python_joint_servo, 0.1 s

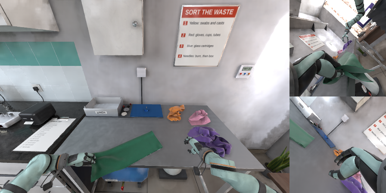R joints 10 56 -30 127 20 -57 69, 450 -234 77, 42 8 -90, 88 18 43, 26, tips 13 20 105, 18 59 105, 3 59 105. L joints -3 50 -3 99 140 -71 -62, 370 284 46, 22 -53 -82, -32 76 -57, 0, tips 12 -31 105, 17 -43 106, 3 -43 106. Torso joints 333. Base. Head 2 27. Camera 106 3 599, 87 2 -49, 3 -100 0
right.servo_j([0.179, 0.981, -0.519, 2.209, 0.356, -0.993, 1.209])
right.gripper.move(0.026)
right.move_thumb(0.013, 0.020, 0.105)
right.move_index(0.018, 0.059, 0.105)
right.move_middle(0.003, 0.059, 0.105)
left.servo_j([-0.060, 0.879, -0.054, 1.726, 2.436, -1.240, -1.087])
left.gripper.move(0.000)
left.move_thumb(0.012, -0.031, 0.105)
left.move_index(0.017, -0.043, 0.106)
left.move_middle(0.003, -0.043, 0.106)
torso.move(0.333)
base.move(0.000, 0.000, 0.000)
head.move(0.026, 0.473)

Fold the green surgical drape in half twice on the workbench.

right.move_thumb(0.013, 0.019, 0.104)
left.servo_j([0.033, 0.953, -0.087, 1.676, 2.451, -1.300, -1.027])
left.move_thumb(0.015, -0.053, 0.096)
left.move_index(0.016, -0.028, 0.099)
left.move_middle(0.004, -0.035, 0.102)
